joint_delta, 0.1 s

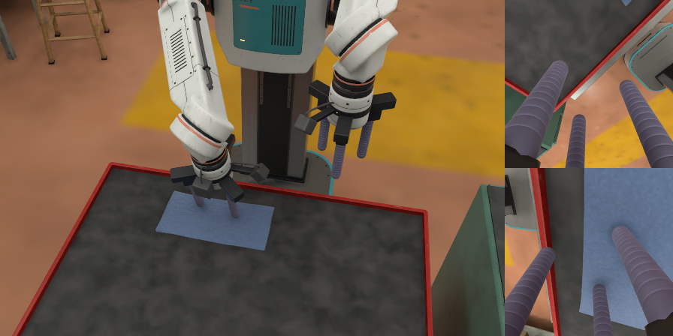R joints 126 -13 18 52 31 -102 94, 682 9 980, -22 3 -97, 63 76 -12, 73. L joints 153 1 4 76 25 -92 -4, 661 228 1123, -1 0 -100, -57 -82 0, 67. Torso joints 653. Camera 1327 205 1766, -68 -14 -72, -20 98 0

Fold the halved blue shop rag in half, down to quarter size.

R498499499500499502499500 L499500500499500500500500
